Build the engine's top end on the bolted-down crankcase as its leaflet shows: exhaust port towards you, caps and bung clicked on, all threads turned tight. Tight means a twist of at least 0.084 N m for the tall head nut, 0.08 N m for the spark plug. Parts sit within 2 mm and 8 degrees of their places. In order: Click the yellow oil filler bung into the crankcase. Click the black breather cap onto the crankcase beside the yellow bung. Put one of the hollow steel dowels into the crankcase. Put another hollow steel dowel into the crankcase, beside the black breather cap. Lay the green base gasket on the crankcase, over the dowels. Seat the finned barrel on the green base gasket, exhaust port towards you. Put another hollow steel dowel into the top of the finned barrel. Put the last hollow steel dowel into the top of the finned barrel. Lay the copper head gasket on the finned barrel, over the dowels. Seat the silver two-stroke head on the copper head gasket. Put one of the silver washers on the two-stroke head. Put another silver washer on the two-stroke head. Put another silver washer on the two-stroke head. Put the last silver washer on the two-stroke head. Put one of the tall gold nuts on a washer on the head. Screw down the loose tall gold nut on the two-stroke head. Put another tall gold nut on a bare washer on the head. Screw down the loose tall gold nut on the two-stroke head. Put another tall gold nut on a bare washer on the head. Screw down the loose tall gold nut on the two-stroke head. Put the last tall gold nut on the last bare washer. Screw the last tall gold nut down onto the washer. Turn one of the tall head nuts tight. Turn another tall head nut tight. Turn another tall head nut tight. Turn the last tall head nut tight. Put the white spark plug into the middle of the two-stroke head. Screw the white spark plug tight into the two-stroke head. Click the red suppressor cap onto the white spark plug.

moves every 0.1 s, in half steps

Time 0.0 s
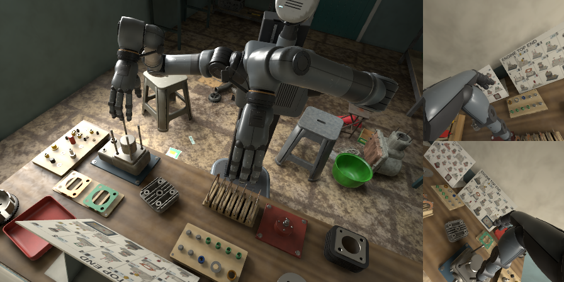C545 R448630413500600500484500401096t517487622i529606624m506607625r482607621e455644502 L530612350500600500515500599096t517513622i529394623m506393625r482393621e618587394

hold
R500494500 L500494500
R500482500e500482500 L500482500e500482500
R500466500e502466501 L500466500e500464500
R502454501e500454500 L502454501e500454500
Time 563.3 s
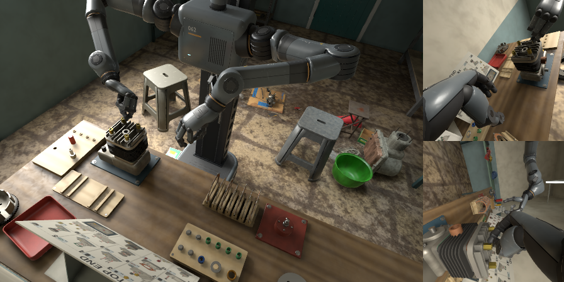C545 R434656427497571429595479475000t514554616i524549621m506546568r487540559e389591541 L499645396500600500586500552047t517485624i526422625m506422625r487460566e607585430

Rt503485508i501510504m500498507r500500508
Rt503488508m500498507 L497500501
Rt503479507i501510503m500499503r500499506
R484504502500502500500t503474505i501510501m500500502r500500502
Rt503473505i501509501m500500502
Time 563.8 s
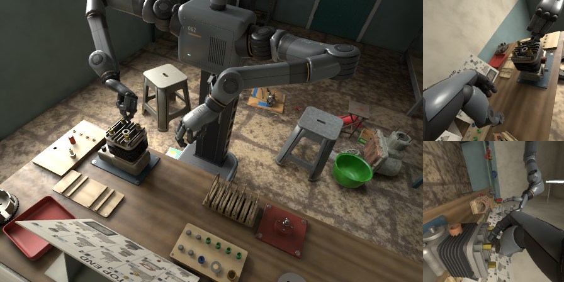C545 R434656426498570429594478475000t516552617i525560624m506544572r487540566e389591542 L499645395500600500586500552047t517485624i526422625m506422625r487460566e607585430

R484504502t500468506
Rt501466507m500499502
Rt501463508
Rt501461508
Rt501458507
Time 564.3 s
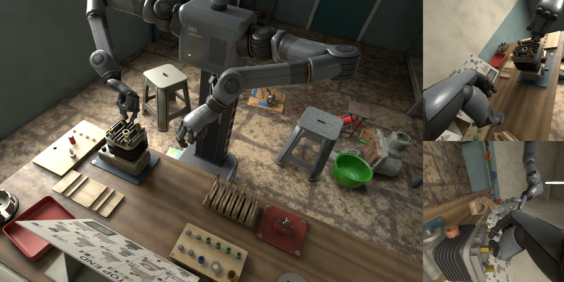C545 R436655426498570429595478476000t518544618i525565625m506543575r487540566e389591541 L500645395500600500586500552047t517485624i526422625m506422625r487460566e607585430

R472510506t501455506
R470498505t501453505
R467484502502502501500t501452504
R469480486499488502500t499454503 L488498504
R475484466499468504500t495456502e495486442
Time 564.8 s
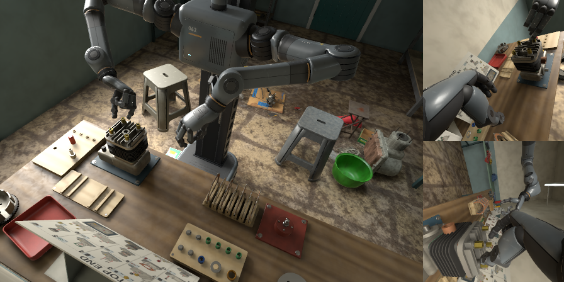C545 R433651425503570429596479483034t520503625i525565625m506543575r487540566e389588541 L498645396500600500586500551047t517485624i526422625m506422625r487460566e607585429

R510494437500442500500t497501500 L493500501
R527498416502430501500t497524500 L505502493
R533502416501432503500t498528500 L512504492
R527502433501444503500t500519499 L510502497
R513510462502464501500t500509499
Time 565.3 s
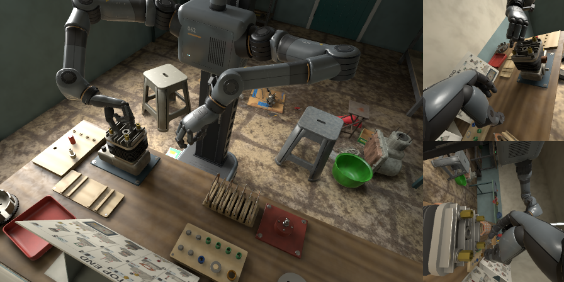C545 R440651405540571442590479537012t517526624i525565625m506543575r487540566e391592506 L499645395500600500586500552047t517485624i526422625m506422625r487460566e607585430

R501518486500482500500 L496496505
R497524497 L494498504
R498526499
R499516502 L498500499
R499504502
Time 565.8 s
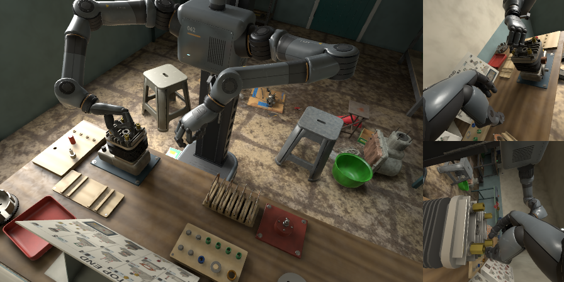C545 R440657405543571444589479541010t517528624i525565625m506543575r487540566e393596500 L498645395500600500586500552047t517485624i526422625m506422625r487460566e607585430

hold
hold
hold
R501500498t500503500i500497500
R501502498500502500500t500505500i499494500
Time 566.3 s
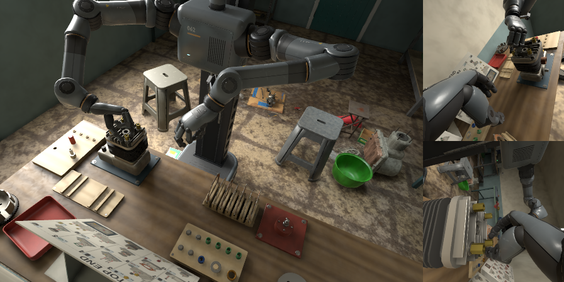C545 R440657405543571444589479541008t517529624i525563625m506543575r487540566e393596500 L498645395500600500586500552047t517485624i526422625m506422625r487460566e607585429

hold
Rt500505500i499494500
Rt500505500
R500500500500504500500t500505500i500499500
R502500501500520500500t501507498i499490497m500500499
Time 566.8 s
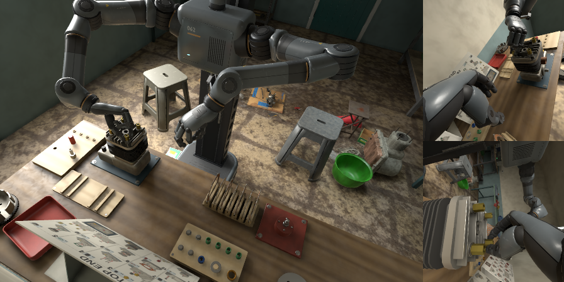C545 R440657405542571443589479539001t517534624i525559626m506543575r487540566e393596500 L498645395500600500586500552047t517485624i526422625m506422625r487460566e607585429

R504500501501540498500t503520492i498476489m500500497r500501498e483486549
R505498504501548498500t505532484i497465480r500500497
R503498503500550500500t506535482i497464477m500500497
R504496501497550501500t508536481i497464477m500500497r500500497
R502496501497550501500i497465478m500500497r500500497 L500500500
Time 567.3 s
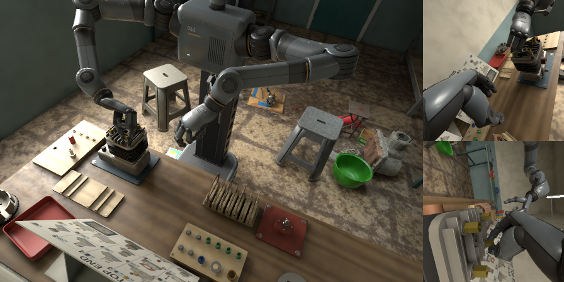C545 R441657405512571430597478494000t512535623i524555624m506544570r487540563e389595514 L498645395500600500586500552047t517485624i526422625m506422625r487460566e607585429

R503494499498550499500t511537481i497466479m500500497
R501494498497550501500m500500497r500500497
R501494498499550502500
R501494498499552502500t514537481m500500497r500501497
R499494497499552504500
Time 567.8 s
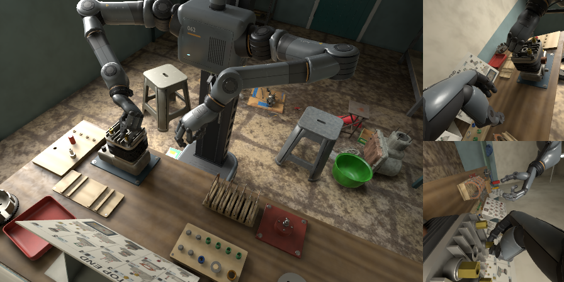C545 R441658405480572433584478451000t509534623i524554624m506544566r487541558e387604522 L499645395500600500586500552047t517485624i526422625m506422625r487460566e607585430

R497492497499548504500
R496492499497532503500t516538480i498468480m500501498r500501499
Ri497466478
hold
hold
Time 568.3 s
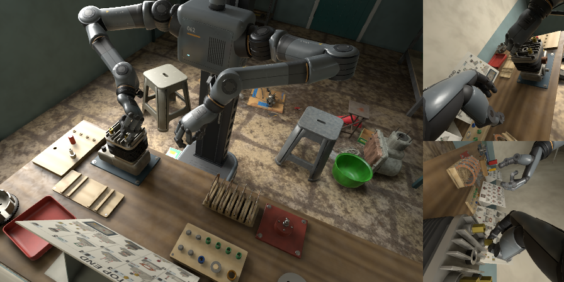C545 R440657404467571437574478436000t514537622i524556625m506545564r487542557e388611521 L498645395500600500586500552047t517485624i526422625m506422625r487460566e607585429

Rt509527488i498472485r500501499
Rt503510497i499490496r500501500
Rt500499500i500501500r500499500
Rt500499500i500501500r500499501
Rt500498500i500500499
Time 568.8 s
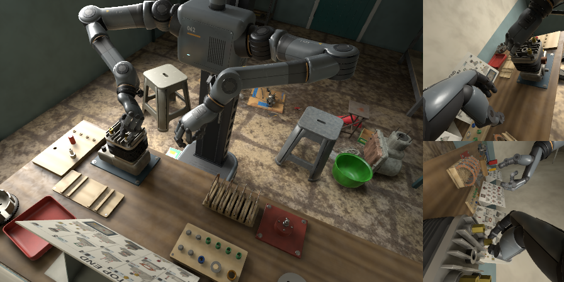C545 R440657405467570437574478436001t513535623i525560626m506545564r487542557e388611521 L498645395500600500586500551047t517485624i526422625m506422625r487460566e607585429

Rt500498500i500500499
R503500499t501495500i500503499m500500502r500500501 L502500501
Rt502493500i500505499m500499506r500499505
Rt503495501m500500506r500498506
Ri500502500m500500506r500499506
